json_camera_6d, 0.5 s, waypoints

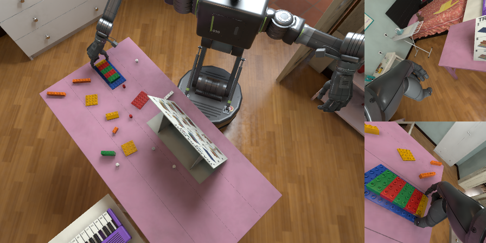R -468 -336 1404, -3 38 93, -75 61 -27, 52, tips 16 1 124, 16 92 125, 6 43 67, -10 42 59, -22 41 53. L 519 -74 918, -3 37 93, 7 -93 37, 26, tips 15 -26 124, 21 -67 126, 4 -67 125, -12 -68 122, -28 -70 109. Base. Camera 1223, 3 -37 -93
{"right": {"position": [-0.468, -0.336, 1.404], "rotation": [0.665, 0.699, -0.263, -0.746, 0.609, -0.270], "gripper": 0.052, "thumb": [0.016, 0.001, 0.124], "index": [0.016, 0.092, 0.125], "middle": [0.006, 0.043, 0.067], "ring": [-0.010, 0.042, 0.059], "little": [-0.022, 0.041, 0.053]}, "left": {"position": [0.519, -0.074, 0.918], "rotation": [-0.997, -0.073, -0.004, 0.066, -0.928, 0.367], "gripper": 0.026, "thumb": [0.015, -0.026, 0.124], "index": [0.021, -0.067, 0.126], "middle": [0.004, -0.067, 0.125], "ring": [-0.012, -0.068, 0.122], "little": [-0.028, -0.070, 0.109]}, "base": [0.000, 0.000, 0.000]}

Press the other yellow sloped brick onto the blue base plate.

{"right": {"position": [-0.470, -0.339, 1.377], "rotation": [0.659, 0.704, -0.266, -0.752, 0.602, -0.270], "gripper": 0.056, "thumb": [0.015, -0.002, 0.124], "index": [0.015, 0.095, 0.125], "middle": [0.006, 0.043, 0.074], "ring": [-0.010, 0.041, 0.064], "little": [-0.022, 0.040, 0.058]}, "left": {"position": [0.519, -0.074, 0.918], "rotation": [-0.997, -0.073, -0.004, 0.066, -0.928, 0.366], "gripper": 0.026, "thumb": [0.015, -0.026, 0.124], "index": [0.021, -0.067, 0.126], "middle": [0.004, -0.067, 0.125], "ring": [-0.012, -0.069, 0.122], "little": [-0.028, -0.070, 0.109]}, "base": [0.000, 0.000, 0.000]}
